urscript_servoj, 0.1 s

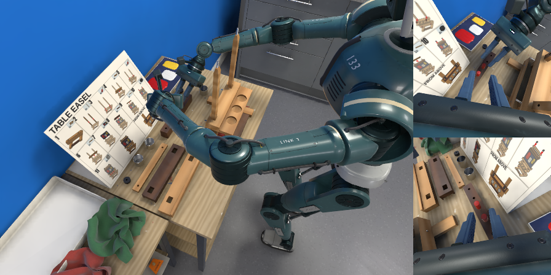R joints 66 9 -77 41 107 -47 -59, 640 20 105, 23 68 -69, 95 -32 0, 28. L joints 87 37 -103 69 132 -42 -58, 622 122 199, 27 -67 -69, -93 -37 0, 28. Torso joints 424. Base. Camera 248 690 921, 21 -53 -82, -92 -39 1
servoj([1.1539, 0.1604, -1.3420, 0.7176, 1.8665, -0.8194, -1.0377]) # right
rq_move(191) # right
servoj([1.5104, 0.6395, -1.7939, 1.2005, 2.3053, -0.7373, -1.0142]) # left
rq_move(190) # left
set_torso([0.424])
set_base([0.000, 0.000, 0.0000])

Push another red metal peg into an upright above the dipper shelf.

servoj([1.1400, 0.1285, -1.3268, 0.6585, 1.8732, -0.8215, -1.0817]) # right
set_base([0.000, 0.000, 0.0001])
